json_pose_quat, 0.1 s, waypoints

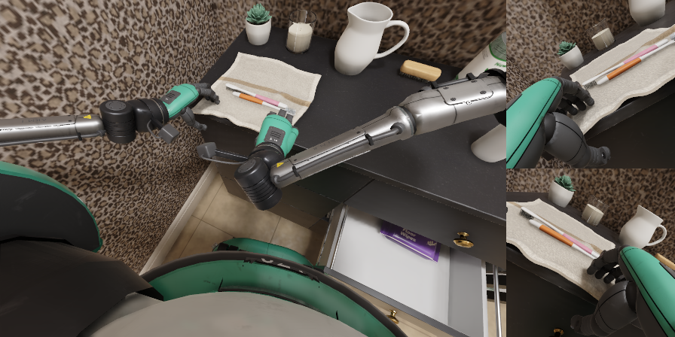R 417 63 851, 44 11 -89, 89 -17 42, 64, tips 15 8 125, 21 86 125, 4 88 125, -12 87 121, -27 87 110. L 460 239 849, 37 -27 -89, -87 22 -43, 64, tips 15 -8 124, 21 -86 125, 4 -87 125, -13 -87 122, -27 -88 109. Base. Head 14 55. Camera 131 17 1251, 43 14 -89, 24 -97 -4
{"right": {"position": [0.417, 0.063, 0.851], "rotation": [0.105, 0.736, 0.636, 0.205], "gripper": 0.064, "thumb": [0.015, 0.008, 0.125], "index": [0.021, 0.086, 0.125], "middle": [0.004, 0.088, 0.125], "ring": [-0.012, 0.087, 0.121], "little": [-0.027, 0.087, 0.110]}, "left": {"position": [0.460, 0.239, 0.849], "rotation": [0.070, -0.582, 0.778, -0.226], "gripper": 0.064, "thumb": [0.015, -0.008, 0.124], "index": [0.021, -0.086, 0.125], "middle": [0.004, -0.087, 0.125], "ring": [-0.013, -0.087, 0.122], "little": [-0.027, -0.088, 0.109]}, "base": [0.000, 0.000, 0.000], "head": [0.243, 0.961]}

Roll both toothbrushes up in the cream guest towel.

{"right": {"position": [0.410, 0.065, 0.846], "rotation": [0.137, 0.723, 0.637, 0.228], "middle": [0.004, 0.085, 0.125], "ring": [-0.012, 0.087, 0.122], "little": [-0.027, 0.089, 0.109]}, "left": {"position": [0.452, 0.241, 0.845], "rotation": [0.094, -0.570, 0.776, -0.254], "thumb": [0.015, -0.007, 0.124], "middle": [0.004, -0.086, 0.125], "ring": [-0.013, -0.087, 0.121], "little": [-0.027, -0.089, 0.109]}, "head": [0.242, 0.959]}
